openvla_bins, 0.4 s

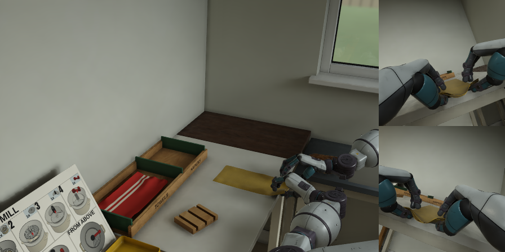R 415 219 1817, -77 61 20, -63 -78 -2, 16, tips 22 36 153, 30 72 155, 6 73 155. L 371 258 1732, -43 33 84, 63 78 1, 15, tips 22 -37 154, 30 -72 155, 6 -72 154. Base. Camera 1803, 1 -91 -41

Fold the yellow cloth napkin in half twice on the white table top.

130 130 128 128 128 128 0 128 134 128 128 121 128 128 123 128 130 130 127 128 128 128 0 128 122 128 128 135 128 128 133 128 128 128 128
